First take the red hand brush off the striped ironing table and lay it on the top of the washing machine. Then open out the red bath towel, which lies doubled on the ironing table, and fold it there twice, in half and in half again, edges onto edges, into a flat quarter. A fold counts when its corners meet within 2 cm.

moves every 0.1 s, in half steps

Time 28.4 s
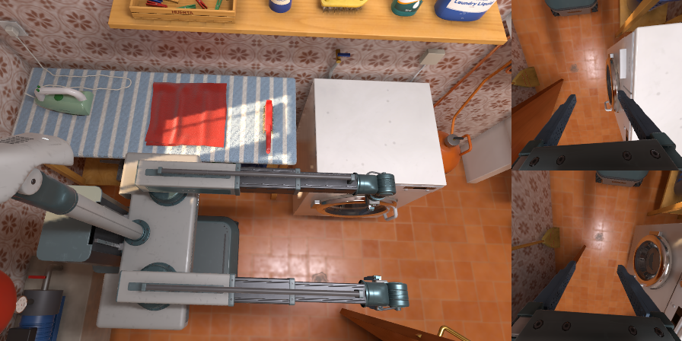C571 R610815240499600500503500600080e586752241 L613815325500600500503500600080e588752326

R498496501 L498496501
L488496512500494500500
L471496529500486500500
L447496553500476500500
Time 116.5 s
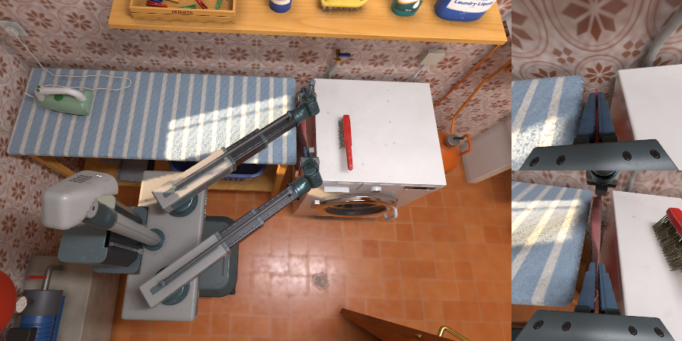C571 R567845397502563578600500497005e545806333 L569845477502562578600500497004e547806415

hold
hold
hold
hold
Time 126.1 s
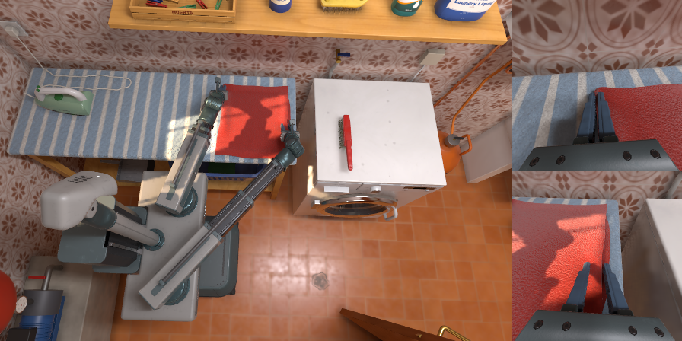C571 R544847428494566575600509501025e531806362 L469845479511562577599492493004e454806408

hold
hold
hold
L499498498500500500522
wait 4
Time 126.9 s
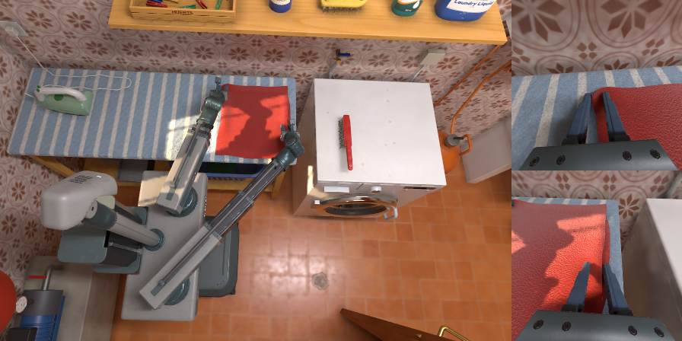C571 R544847428493566575600509501025e531806362 L469845479511563577599492493026e454806408

hold
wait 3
R502498499 L502496499
R502488499e500490500 L502486499e500490500
R501472497e500474500 L499472498e500474500
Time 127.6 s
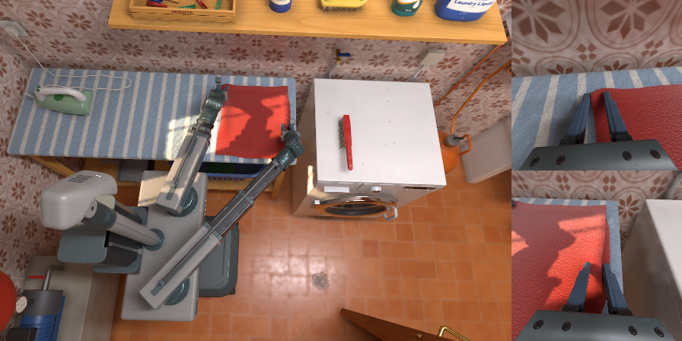C571 R544846428494566575600509501024e531805362 L469844479511562577599492493026e454805408

R501458497e501462502 L499458498e500462500
R501456497e501460502 L499456498e500460500
R499468498e501470502 L499466498e500470500
R499484498
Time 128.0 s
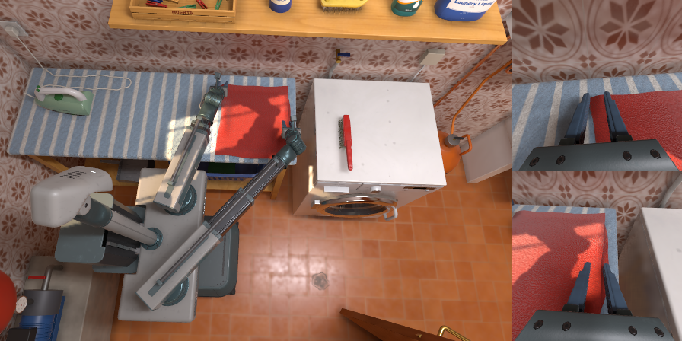C571 R544839428494566575600509500023e531797362 L469837479511562577599492493026e454797408

L499494498
hold
hold
R499490498504492480500 L499494498499494478500
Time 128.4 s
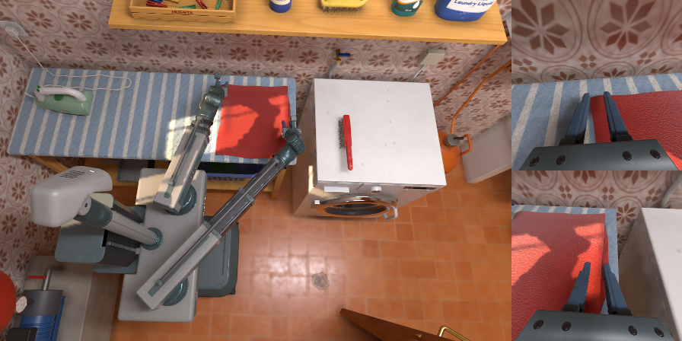C571 R544839428494566575600507501023e531797362 L469837479511562577599490493026e454797407

R500486500508482456500 L499492498494484454500
R498482501507470430500 L498490496486474427500
R501482502503462412500 L500490491478466409500
R501486502495456403500 L502490486469460404500
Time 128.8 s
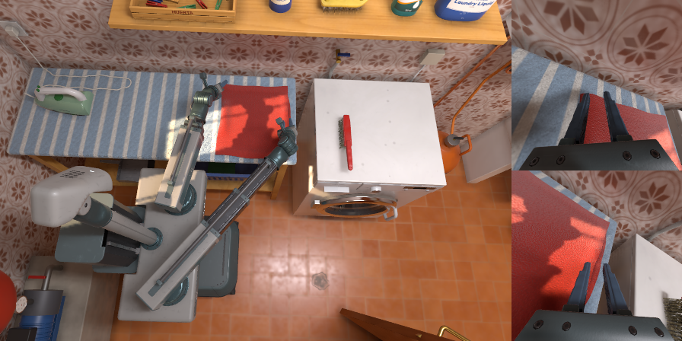C571 R544836428510562578587456523023e523797360 L469836478530560574578440518026e446797408

R503490503485456401500 L504494480459456407500
R504494505478456400500 L506496475452456410500
R504494505471456403500 L505496473446456413500
R503494503465456406500 L505494473442456417500
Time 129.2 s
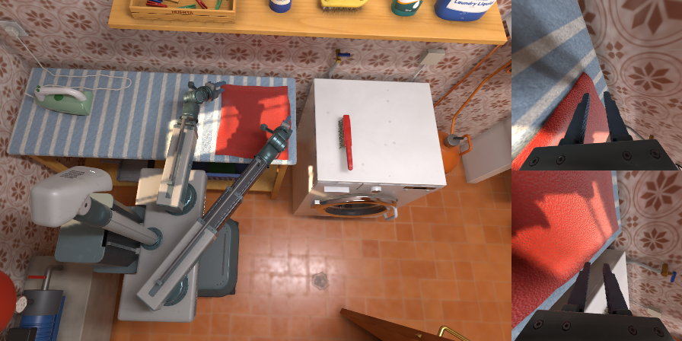C571 R546836429529561574526421555023e514797362 L470835473547560564516422561026e438797409

R503494503461454406500 L505494473439456420500
R503494503455454408500 L506494471434456425500
R503496503448454412500 L505494467429456427500
R503496503443456416500 L505492467427454433500
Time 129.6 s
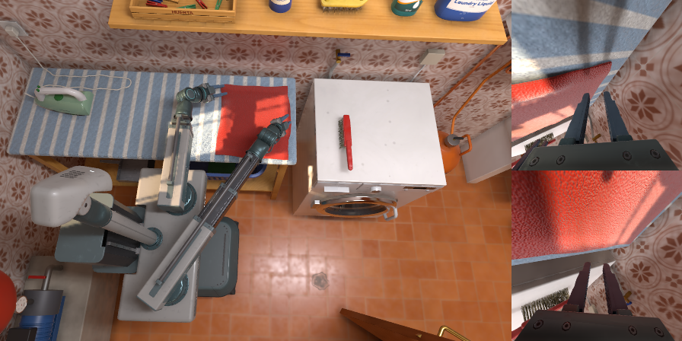C571 R546835430544560567464444574023e505797367 L471835468560559553465460585026e432797410

R503498503439456420500 L505494467422454437500
R503502503434454425500 L504496465420454442500
R503502503430454429500 L502496466417454446500
R503504503425454433500 L501498464416452451500
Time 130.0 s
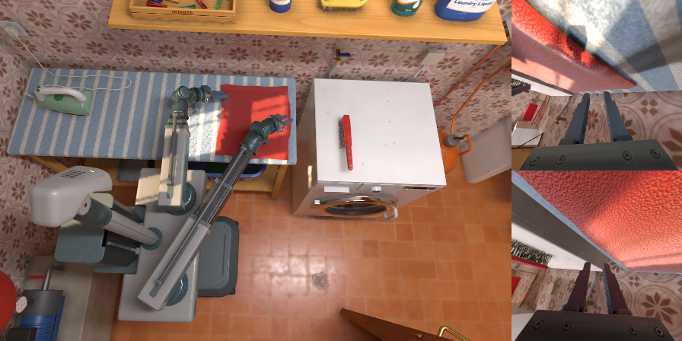C571 R547836431559561553423521561023e499797375 L472834460571559539433538563026e428797411

R503504503420454438500 L500500462414454456500
R503506503417452444500 L502500462411454460500
R503506501415452449500 L502500462411452464500
R503504501412452453500 L501500460409452470500
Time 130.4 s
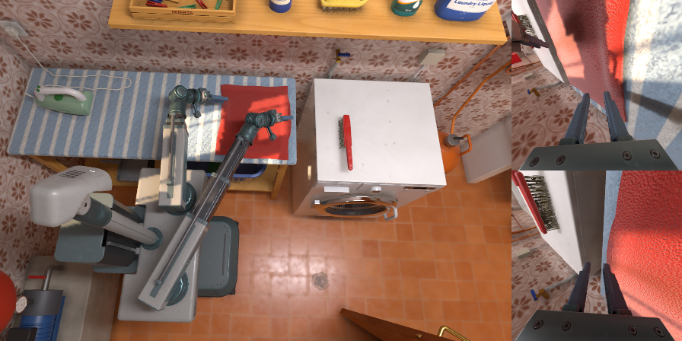C571 R548837432567564538428568511023e495797385 L472835454575560527436577509026e425797412

R503502501410452458540 L500500458408452472540
R503500501406452464540 L499500461406452478540
R503496503404450469540 L499498461406452482540
R503494503403450472540 L499496461405450485540
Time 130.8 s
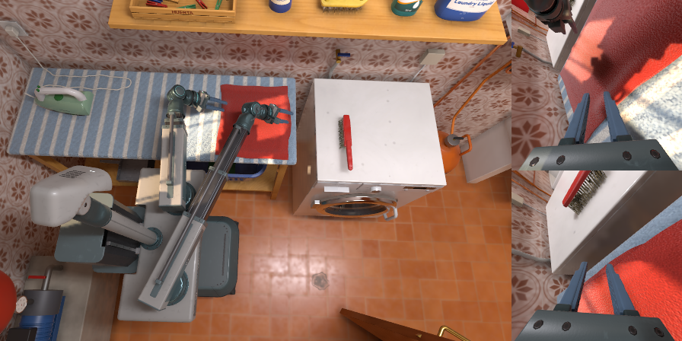C571 R549838432574565519457567440036e493797397 L472836445578561513459566437026e424797412

R503490501406454478540 L499494461408452488540
R501490502413458483530 L500494462417458492540
R503488501424466489500 L499494470429464495530
R502488499444474493500 L500494476446472498500
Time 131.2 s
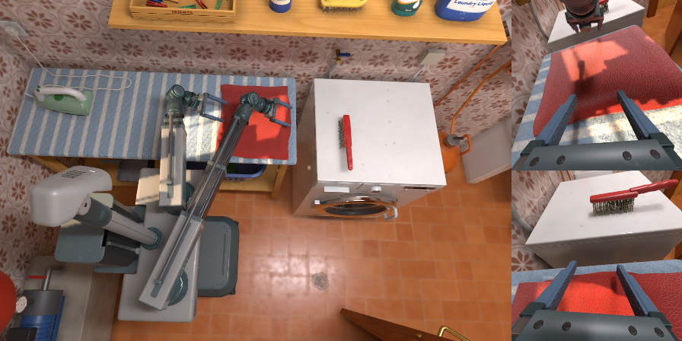C571 R550836433579562501490513401080e491797408 L472835437580560500491513401080e423797413

R500490500461482496500 L499494483462482498500
R499492498477490498500 L500494491479490499500
hold
L501496497500500500500
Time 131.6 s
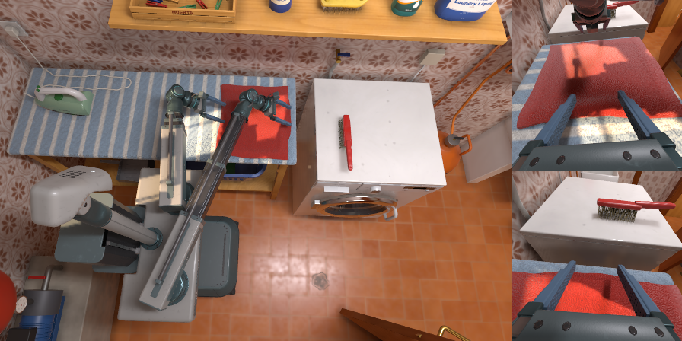C571 R549836433579561497497499400080e491797412 L472835436581559497497500400080e423797413

hold
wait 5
R504496500 L496498502
R506496504502498499500 L493498503
L493498503
